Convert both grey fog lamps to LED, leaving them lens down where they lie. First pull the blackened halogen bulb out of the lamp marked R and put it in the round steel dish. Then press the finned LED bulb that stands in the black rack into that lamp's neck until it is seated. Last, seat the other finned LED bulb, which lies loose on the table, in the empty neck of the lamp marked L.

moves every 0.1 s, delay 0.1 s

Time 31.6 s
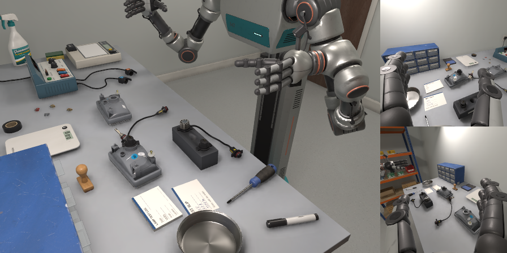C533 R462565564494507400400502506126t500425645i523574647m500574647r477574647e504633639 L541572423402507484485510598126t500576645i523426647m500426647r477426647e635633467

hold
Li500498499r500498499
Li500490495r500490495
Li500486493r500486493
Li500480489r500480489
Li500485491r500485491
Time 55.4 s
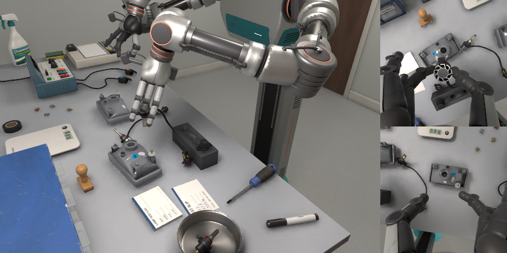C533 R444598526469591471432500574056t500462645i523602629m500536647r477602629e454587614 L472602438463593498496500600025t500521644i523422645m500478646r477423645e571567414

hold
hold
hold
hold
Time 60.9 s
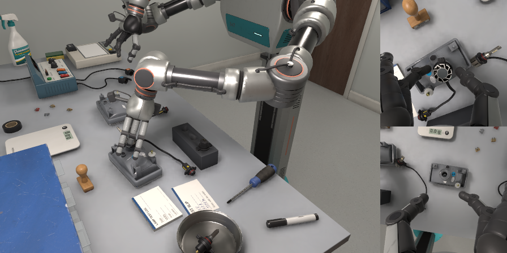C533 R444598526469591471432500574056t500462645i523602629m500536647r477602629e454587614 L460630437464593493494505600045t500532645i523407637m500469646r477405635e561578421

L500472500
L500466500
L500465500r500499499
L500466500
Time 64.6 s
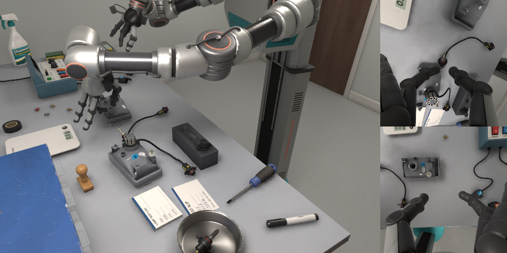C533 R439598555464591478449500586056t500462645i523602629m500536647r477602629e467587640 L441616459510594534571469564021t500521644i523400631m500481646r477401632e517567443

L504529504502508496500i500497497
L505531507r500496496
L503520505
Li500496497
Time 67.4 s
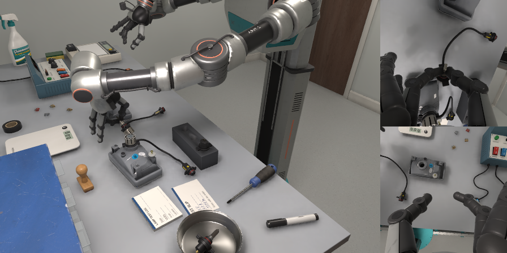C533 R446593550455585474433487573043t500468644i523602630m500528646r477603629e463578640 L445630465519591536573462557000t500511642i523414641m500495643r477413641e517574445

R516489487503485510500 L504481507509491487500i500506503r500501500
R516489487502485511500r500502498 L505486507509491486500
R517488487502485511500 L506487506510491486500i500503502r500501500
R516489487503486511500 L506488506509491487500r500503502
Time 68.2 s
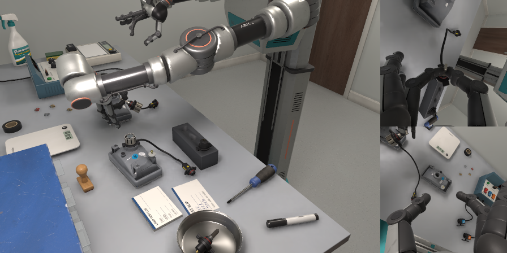C533 R459584538444572459418458539047t500466644i523601631m500531647r477601631e460570634 L450616471535569563539428557000t500511642i523422645m500495643r477419644e510570455

R511493492501490507500 L504491503506494491500
R511492491502490507500 L505492503507494491500e503498493
R512491489502489509500 L505491504508493489500e504495493
R514490488502487510500 L506489505510490487500e507497488
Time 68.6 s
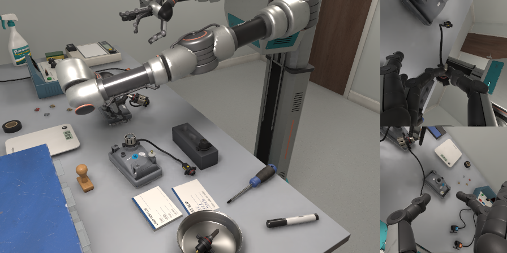C533 R464580533443566452419447523048t500466644i523601630m500531647r477601631e459566631 L452611474538558572523419553000t500511643i523422645m500495643r477422645e510569453

R516490488503485511500 L508490506511489486500e510503483
R516488486503485511500 L507488506510490486500e512501483
R516489486503485511500 L507489507510490486500
R516489487503485511500 L507488507510490487500
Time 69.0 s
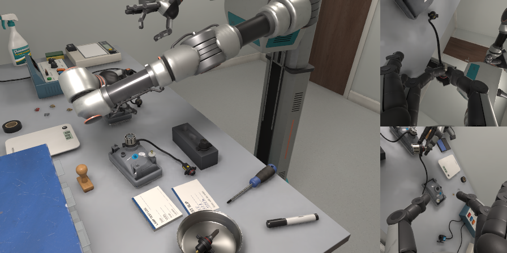C533 R470576528443560444425434506048t500466644i523601630m500531647r477601631e458563628 L455607476537541583500410544000t500511643i523422645m500495643r477422645e514569448

R516489488503485511500 L507488507510491487500
R516489487502485511500 L507487507510491487500
R515488487502485511500 L507488507510490487500
R515488487503485511500 L508488506510490487500
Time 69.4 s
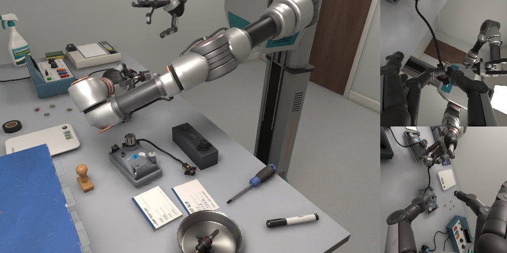C533 R478570521448552432440421485048t500466644i523601630m500531647r477601631e457557625 L458600480529520594474408528000t500511643i523422645m500495643r477422645e523570436

R515489486503486511500 L508488506510490487500
R514490486502486510500 L507488507509491487500e523499480
R506495484502487509500 L504483511509491488500e520496482
R495503482502490507500 L501477516508492489500
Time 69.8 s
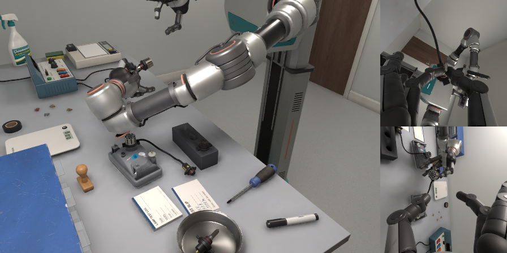C533 R483566516454548425456415471048t500466644i523601630m500531647r477601631e457553622 L461595483519504598455412512000t500511643i523422645m500495643r477422645e530570429

R486509482501494504500 L495473519505495493500
R482512485 L490473520502497497500
R486509492 L492481515
R494503498 L497493506501500500500
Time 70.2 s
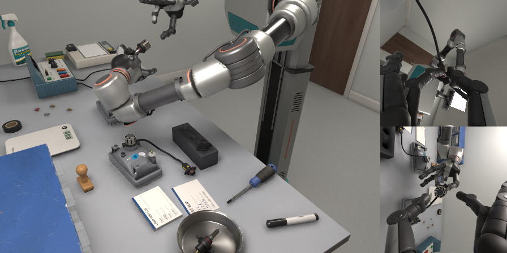C533 R479569508459547422466413465048t500466644i523601630m500531647r477601631e457555622 L459584490511495599445417502000t500511643i523422645m500495643r477422645e534567425

hold
hold
hold
hold
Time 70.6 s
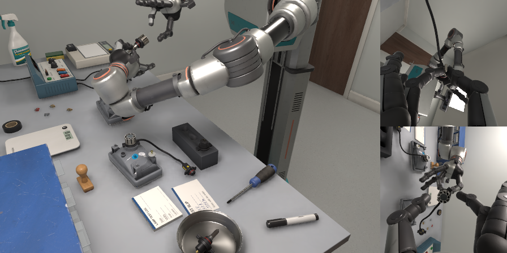C533 R477570507459547422466413466048t500466644i523601630m500531647r477601631e457555623 L458582492511494599444417501000t500511643i523422645m500495643r477422645e534566425

L500500500
L500500499
hold
hold
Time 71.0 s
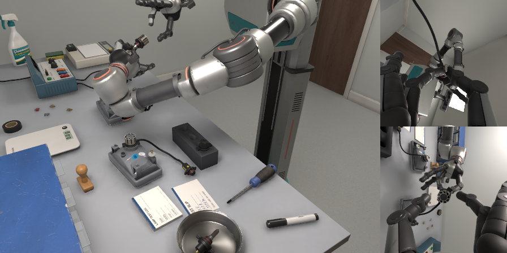C533 R477570508459547422466413466048t500466644i523601630m500531647r477601631e457555623 L458582492511494599444417501000t500511643i523422645m500495643r477422645e534566425

hold
hold
hold
hold
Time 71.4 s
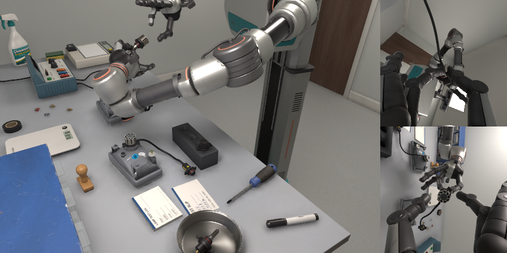C533 R477570508459547422466413466048t500466644i523601630m500531647r477601631e457555623 L458582492511494599444417501000t500511643i523422645m500495643r477422645e533566425

hold
hold
Lt500475485m500533477
hold
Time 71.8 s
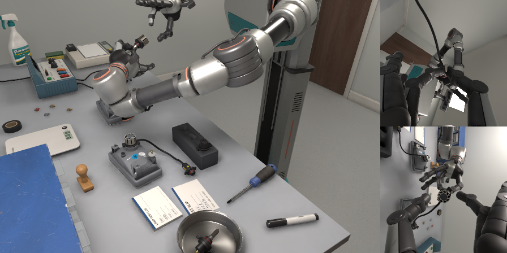C533 R477570507459547422466413466048t500466644i523601630m500531647r477601631e457555623 L458582492511494599444417501000t500511643i523422645m500495643r477422645e533566425

hold
hold
hold
hold
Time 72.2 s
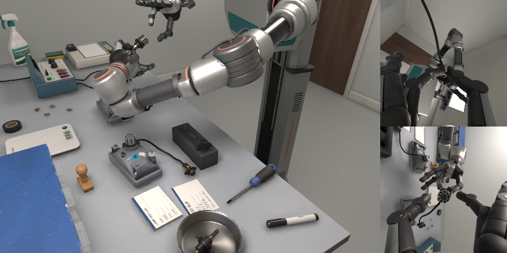C533 R477570507459547422466413466048t500466644i523601630m500531647r477601631e457555623 L458582492511494599444417501000t500511643i523422645m500495643r477422645e533566425

hold
hold
hold
hold
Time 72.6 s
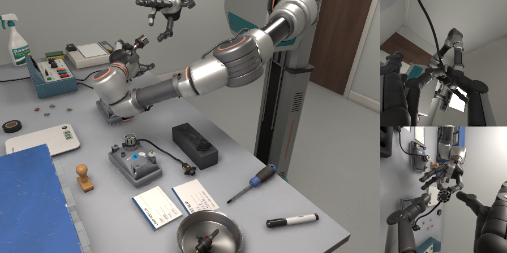C533 R477570507459547422466413466048t500466644i523601630m500531647r477601631e457555623 L458582492511494599444417501000t500511643i523422645m500495643r477422645e533566425

hold
hold
hold
hold
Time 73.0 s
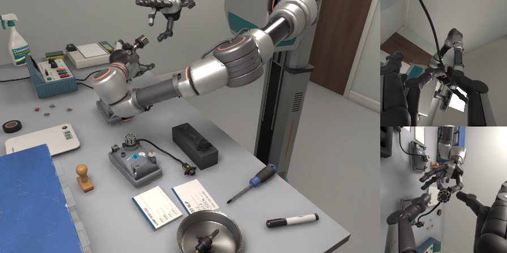C533 R477570507459547422466413466048t500466644i523601630m500531647r477601631e457555623 L458582492511494599444417501000t500511643i523422645m500495643r477422645e533566425

hold
hold
hold
hold
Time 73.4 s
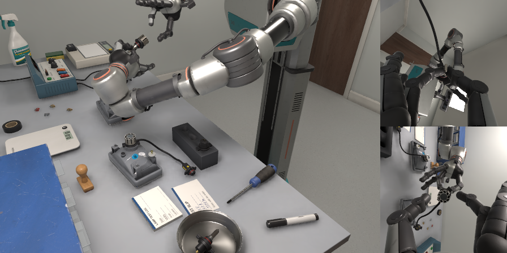C533 R477570507459547422466413466048t500466644i523601630m500531647r477601631e457555623 L458582492511494599444417501000t500511643i523422645m500495643r477422645e533566425

hold
hold
hold
R494504498493500498500e502518508
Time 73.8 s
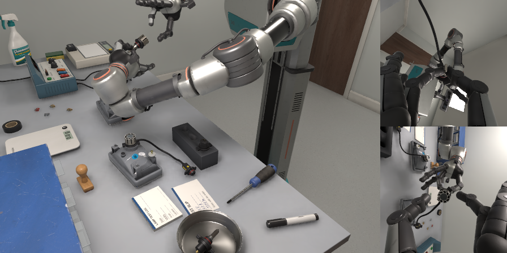C533 R477570507459547422466413466048t500466644i523601630m500531647r477601631e457555623 L458582492511494599444417501000t500511643i523422645m500495643r477422645e533566425

R489508497487501496500t500501500
R486510497486501496500
R486510496488501497500m500499500r500502498
R489509494492500498500t500503500i500501499m500494499r500501499
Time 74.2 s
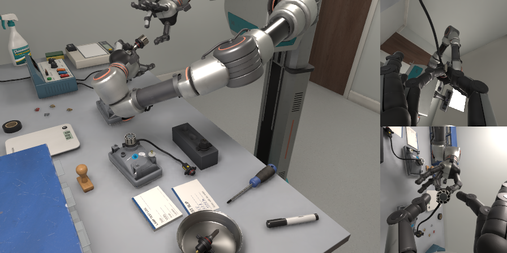C533 R472573506460535416461410481047t500467645i523601630m500531647r477601631e459568629 L458582492511494599444417501000t500511643i523422645m500495643r477422645e534566425

R491507493t500502500m500498500r500502498
R491506493499500500500t500504500m500494499r500502498
R492504493t500501500i500502498m500501500r500503497
R495502496
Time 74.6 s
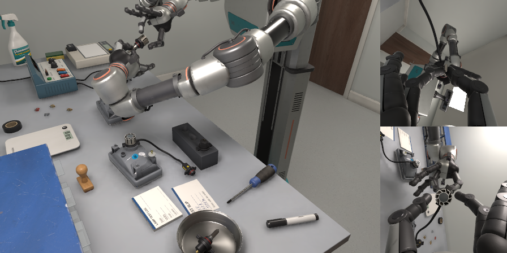C533 R469575503460531414460410485041t500469645i523601631m500528646r477600632e460571630 L458582492511494599444417501000t500511643i523422645m500495643r477422645e534566425

Ri500503497r500504496
hold
R500500500t500502500i500502498m500498500r500503498
Rt500504500m500496500
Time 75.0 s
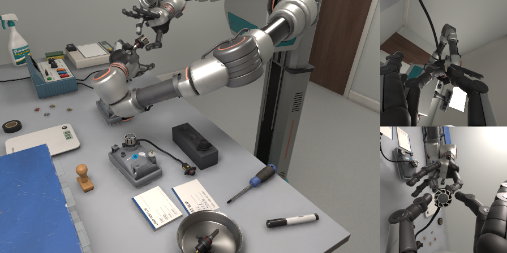C533 R467576502460531414460409486042t500469645i523600631m500529646r477600631e460571629 L458582492511494599444417501000t500511643i523422645m500495643r477422645e534566425

hold
Rt500504500m500496500
Rt500504500m500496500
Rt500504500m500496500
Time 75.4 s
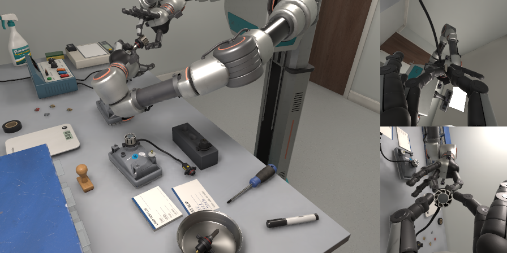C533 R467576502460531414460409486032t500474645i523600632m500524646r477602629e460571629 L458582492511494599444417501000t500511643i523422645m500495643r477422645e534566425

Rt500504500m500496500
Rt500504499m500493498 Lt500474484m500532478
Rt500516494i500500499m500475490r500495504
Rt500527488i500497502m500461479r500494505
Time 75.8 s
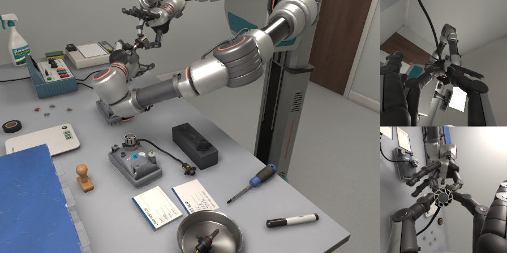C533 R467576502460531414460409486028t500476644i523599632m500521646r477601630e460571629 L458582492511494599444417501000t500511643i523422645m500495643r477422645e534566425

Rt500530485i500495504m500458474r500494505
Rt500531485i500495504m500457474r500494505
Ri500497502r500494505
Rt500530486i500498501r500493505
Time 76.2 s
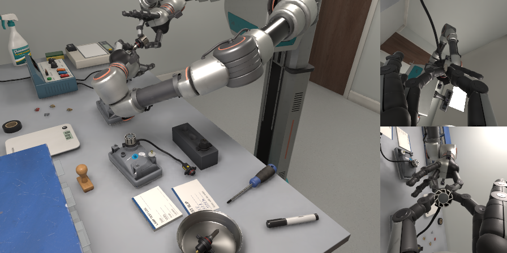C533 R467576502460531414460409486026t500477644i523592638m500520645r477595635e460571629 L458582492511494599444417501000t500511643i523422645m500495643r477422645e534566425

Ri500498501r500493504
Ri500496502r500495503
Ri500495503r500494503
Ri500495503r500493504
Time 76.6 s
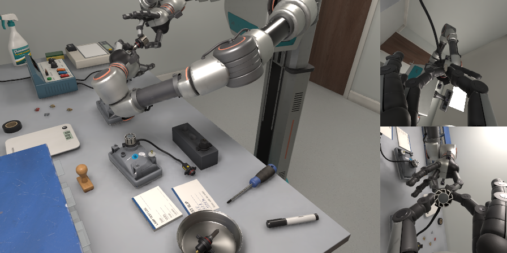C533 R467576502460531414460409486026t500477644i523587641m500520645r477587640e460571629 L458582492511494599444417501000t500511643i523422645m500495643r477422645e534566425

R501499500i500495503
Rr500495502
hold
Rr500497501
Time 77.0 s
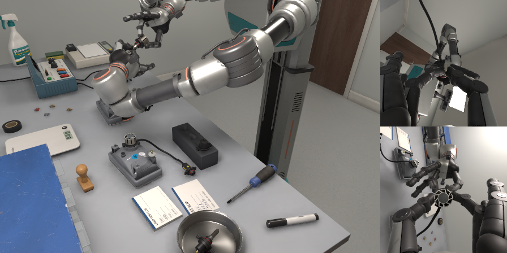C533 R467576502460531414460410486025t500477644i523582644m500520645r477579644e460571629 L458582492511494599444417501000t500511643i523422645m500495643r477422645e534566425

hold
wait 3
Lt500486493m500518491
Lt500499500m500501500
Lt500501500m500499500
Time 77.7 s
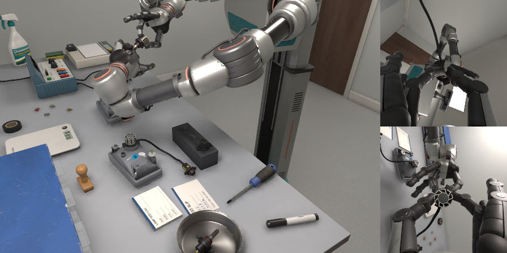C533 R467576502460531414460410486025t500477644i523582644m500520645r477578645e460571629 L458582492511494599444417501000t500511643i523422645m500495643r477422645e534566425

Lt500501500
Lt500502499m500499499
Lt500502499m500498499
Lt500502500
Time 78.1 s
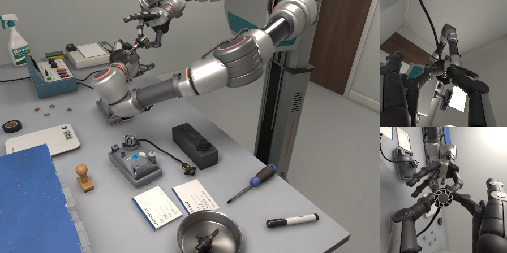C533 R467576502460531414460410486025t500477644i523582644m500520645r477578645e460571629 L458582492511494599444417501003t500514643i523422645m500492643r477422645e534566425

Lm500499500
L497502493t500506501i500493496m500492502r500493497
L490506479t500513501i500486492m500484503r500484491
L487509468498499500500t500512502i500484490m500484503r500484490
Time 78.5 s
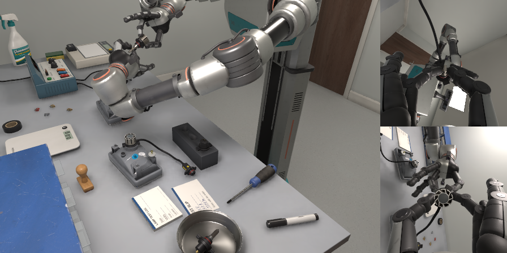C533 R467576502460531414460410486025t500477644i523582644m500520645r477578645e460571629 L457583489511494599445417501012t500517643i523419644m500487644r477418643e532567427

L489509464494497501500t500509501i500487491m500488502r500485490e494497505
R499501501500503497500 L497506467489495501500t500505501i500490493e505487493
R496502504500508492500 L507502474486493501500t500503500i500493495r500493495e520480481
R494502506500511488500 L513500479484492501500t500502500i500495496r500496497
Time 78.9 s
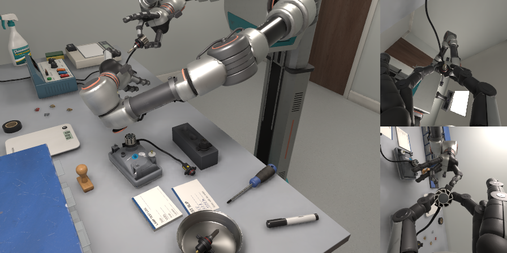C533 R467576503458533415456411487025t500477644i523582644m500520645r477578645e460572628 L453587475505506600445417508037t500528645i523402633m500473646r477401632e534563424

R494503505500512487500 L514499481483491501500i500496497
R493503505501513487500 L514499482483491501500m500499500r500499499
R492503505501513488500 L513499482483492501500
R492503505500513488500 L513499483483492501500
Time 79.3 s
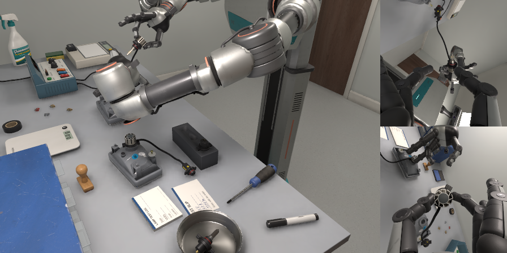C533 R463577505451542424438422497025t500477644i523582644m500520645r477578645e460574624 L459587467492530595445419521039t500529645i523397629m500473646r477398630e548553415

R492503505500513487500 L514499483483492501500
R492502505501512487500 L514499483483492501500r500498498
R493502505501512488500 L513499483483492501500
R493502505501513488500 L514499483484492501500
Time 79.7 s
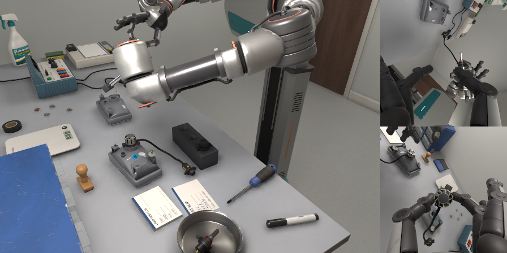C533 R460579508447552433424435510025t500477644i523582644m500520645r477578645e460574620 L464587459480553583443425534039t500529645i523397629m500472646r477399631e561545409

R492503505501513487500 L514499483484492501500e528481494
R492503505500512487500 L513499484483491501500
R491503506500512488500 L513499484483492501500
R492502506501512488500 L513500484483492500500
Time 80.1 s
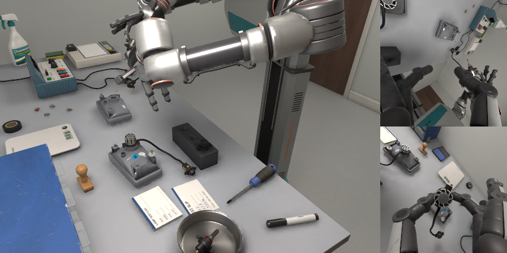C533 R457580510446561442417449523025t500477644i523582644m500520645r477578645e461575617 L469587452470568567440432542039t500529645i523397629m500472646r477399631e570540407

R492503505501512487500 L513500484483492500500
R491503505501513487500 L513500484483492501500e520496498
R491503505501513487500 L513500484484492501500
R492502505501512488500 L513500484484492501500
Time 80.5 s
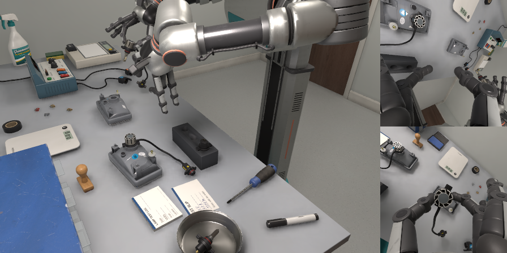C533 R453582513450572452414466539025t500477644i523582644m500520645r477578645e461575613 L475588444461582543435443551039t500529645i523397629m500472646r477399631e579536406

R492502505500512488500e499493496 L513500485483491500500e514498499
R491503505500513487500e498491498 L513500485483491500500
R491503506501512487500e498491498 L513501485483492500500
R491504506501512487500e498491499 L513501484483492500500
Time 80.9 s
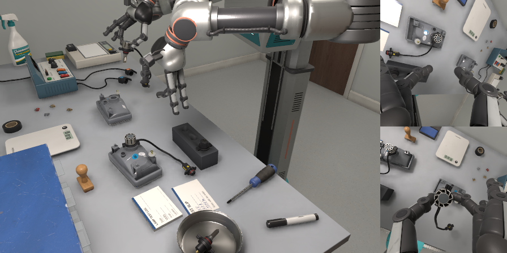C533 R450583515456581461418482555025t500477644i523582644m500520645r477578645e461573611 L480588437455588516430454554039t500529645i523397629m500472646r477399631e586535406

R490506506500512488500e498492501 L513501485483492500500
R489514507500511489500 L510501489487493500500
R486526510501509491500 L505501495
R485535511501506494500
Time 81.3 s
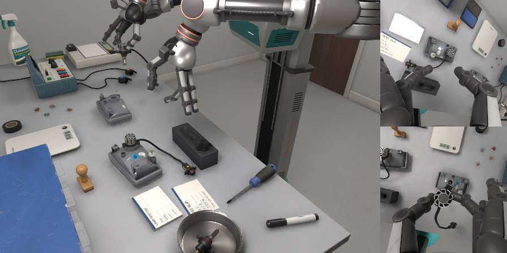C533 R445589519467589469429498570025t500477644i523582644m500520645r477578645e460573613 L486588429453588490424466555039t500529645i523397629m500472646r477399631e590534406

R486538510
R490530507 L500500500
R496514504
hold
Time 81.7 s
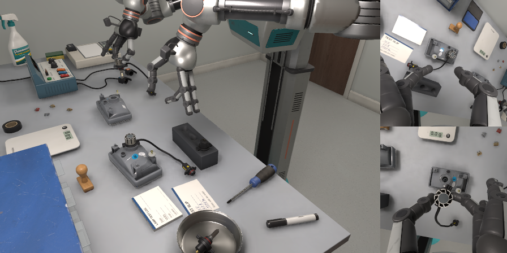C533 R440603523469591471431500573025t500477644i523582644m500520645r477578645e462579618 L486588429454588489423467555039t500529645i523397629m500472646r477399631e590534406

hold
hold
R491510491
R482519483501501501500
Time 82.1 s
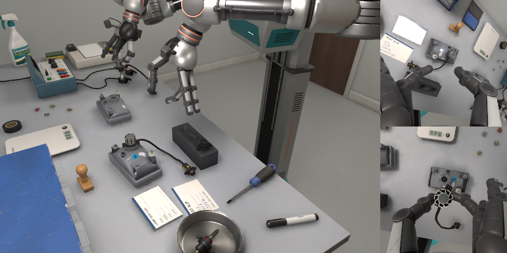C533 R440603523469591471431500572025t500477644i523582644m500520645r477578645e462579618 L486588429454588490423467555039t500529645i523397629m500472646r477399631e590534406

R480523481502501501500
R483523483502501501500
R491521490e505510490
R497518496
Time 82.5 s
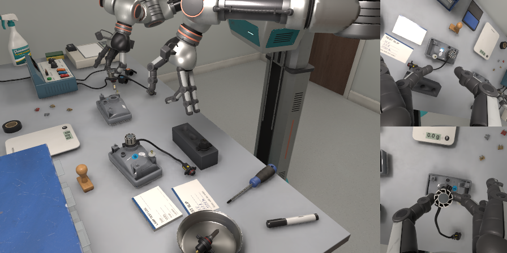C533 R432612516468591474432498573025t500477644i523582644m500520645r477578645e463581611 L486589429454588490423467555039t500529645i523397629m500472646r477399631e590534406

R499516499
R500515500
R500514500500500501500
R500513500
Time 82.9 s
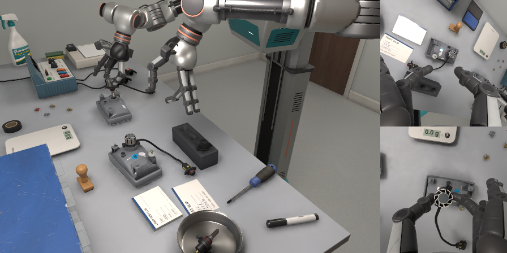C533 R431620515468591474432497573025t500477644i523582644m500520645r477578645e464585610 L486588429454588490423467555039t500529645i523397629m500472646r477399631e590534406

R500513500
R500513501
R500512500
R500510500
